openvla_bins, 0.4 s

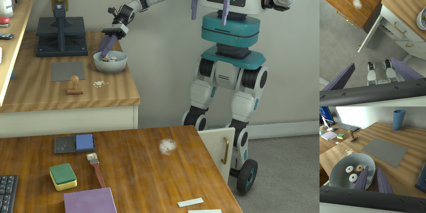R -275 -244 1887, -43 84 -33, -72 -11 68, 29. L 204 -363 1687, -4 89 45, -84 -28 47, 128. Camera 1556, 4 -89 -45

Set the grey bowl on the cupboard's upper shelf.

122 140 123 128 128 128 59 128 128 128 128 128 128 255
